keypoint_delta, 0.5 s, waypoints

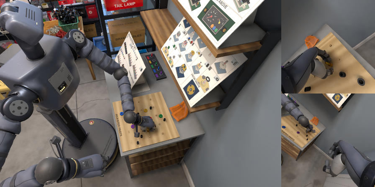R -178 730 164, 0 100 0, 93 0 37, 11, tips 17 28 107, 17 66 108, 6 43 74, -10 40 66, -21 39 60. L 39 1052 463, 0 100 0, -98 0 -21, 26, tips 15 -26 124, 24 -68 125, 7 -68 125, -10 -40 66, -21 -39 59. Base. Camera 1082, -1 81 58, 100 1 0

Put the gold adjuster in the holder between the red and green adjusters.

R500500500496500498504500501t500500500i500500500m500500498r500500500l500500499 L500502501510499502491499498t500496500i500505500m500504500r500500500l499500500 B500500500
